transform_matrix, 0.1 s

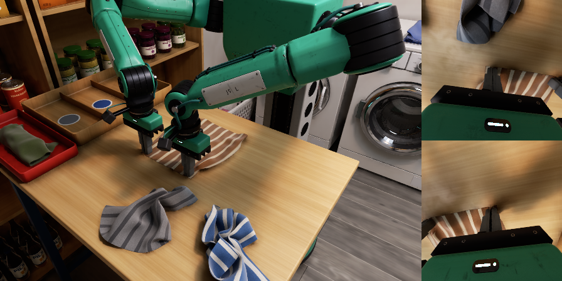R 579 -81 14, 0 -1 -100, 5 -100 1, 3. L 570 77 14, 0 0 -100, 6 -100 0, 0. Base. Camera 995 529 551, -61 -54 -58, -66 75 -1
right matrix: 0.999 0.050 0.000 0.579 0.050 -0.999 -0.007 -0.081 0.000 0.007 -1.000 0.014; gripper: 0.003
left matrix: 0.998 0.064 0.002 0.570 0.064 -0.998 -0.001 0.077 0.002 0.001 -1.000 0.014; gripper: 0.000
base: 0.000 0.000 0.000

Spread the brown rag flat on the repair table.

right matrix: 0.999 0.050 -0.003 0.579 0.050 -0.999 -0.006 -0.081 -0.004 0.005 -1.000 0.010; gripper: 0.005
left matrix: 0.998 0.065 -0.004 0.569 0.065 -0.998 -0.005 0.081 -0.005 0.005 -1.000 0.009; gripper: 0.021
